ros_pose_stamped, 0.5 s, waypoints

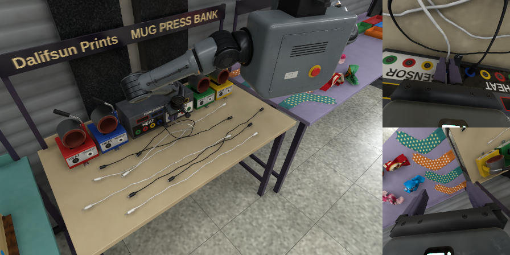R 540 -375 1342, 0 0 -100, 0 100 0, 94. L 363 368 852, 32 12 -94, -34 94 0, 10. Base. Camera -693 587 1730, 71 -22 -66, -30 -95 0
right_pose: {position: {x: 0.5397, y: -0.3745, z: 1.3419}, orientation: {x: 0.000, y: -1.000, z: 0.000, w: 0.001}}
right_gripper: {position: 0.0940}
left_pose: {position: {x: 0.3627, y: 0.3683, z: 0.8517}, orientation: {x: -0.173, y: 0.970, z: 0.029, w: 0.170}}
left_gripper: {position: 0.0104}
base: {forward: 0.0000, left: 0.0000, turn_left: 0.000}

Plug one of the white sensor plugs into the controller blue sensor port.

right_pose: {position: {x: 0.5407, y: -0.3740, z: 1.3423}, orientation: {x: 0.000, y: -1.000, z: 0.000, w: 0.000}}
left_pose: {position: {x: 0.3744, y: 0.3736, z: 0.8542}, orientation: {x: -0.175, y: 0.968, z: 0.032, w: 0.176}}
left_gripper: {position: 0.0000}
base: {forward: -0.0001, left: 0.0000, turn_left: 0.000}
